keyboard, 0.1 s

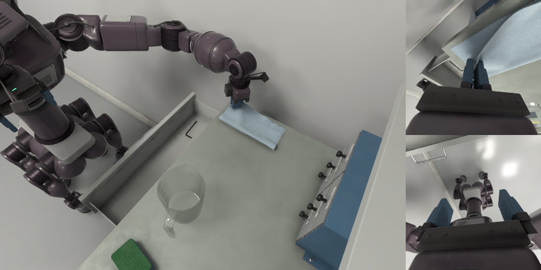R -431 430 388, 0 100 0, -59 0 -81, 94. L 123 640 615, 0 100 0, 19 0 -98, 6. Camera 1565, 0 81 59, 100 1 0

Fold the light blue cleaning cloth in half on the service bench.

L> z6
